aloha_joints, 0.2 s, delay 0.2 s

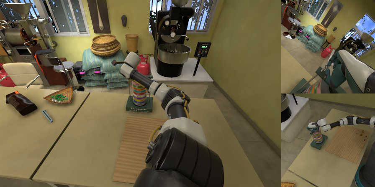R joints 16 65 81 22 -63 50, 466 -719 337, 20 -25 -95, 58 -75 32, 3, tips 17 34 106, 18 57 108, 7 45 62, -10 43 56, -22 42 51. Torso joints 453. Base. Head -62 38. Camera 32 -83 748, 37 -69 -63, -88 -47 0
[0.286, 1.133, 1.421, 0.387, -1.100, 0.875, 0.03, 0.017, 0.034, 0.106, 0.018, 0.057, 0.108, 0.007, 0.045, 0.062, -0.010, 0.043, 0.056, -0.022, 0.042, 0.051, 0.453, 0.000, 0.000, 0.000, -1.078, 0.671]

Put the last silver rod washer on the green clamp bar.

[0.274, 1.133, 1.421, 0.384, -1.091, 0.883, 0.00, 0.017, 0.037, 0.104, 0.019, 0.051, 0.105, 0.007, 0.045, 0.062, -0.010, 0.043, 0.056, -0.022, 0.042, 0.051, 0.453, 0.000, 0.000, 0.000, -1.076, 0.670]
